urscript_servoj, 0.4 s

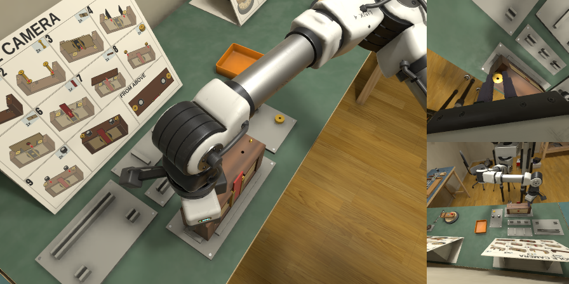R joints 13 108 -84 111 -71 88 28, 558 319 102, 0 0 -100, 95 -33 0, 20. Torso joints 554. Camera 381 416 636, 43 -31 -85, -58 -81 1
servoj([0.2253, 1.8917, -1.4740, 1.9355, -1.2341, 1.5443, 0.4824])
rq_move(209)
set_torso([0.554])

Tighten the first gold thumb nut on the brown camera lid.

servoj([0.2253, 1.8803, -1.4715, 1.9381, -1.2443, 1.5488, 0.5579])
rq_move(221)
set_torso([0.557])
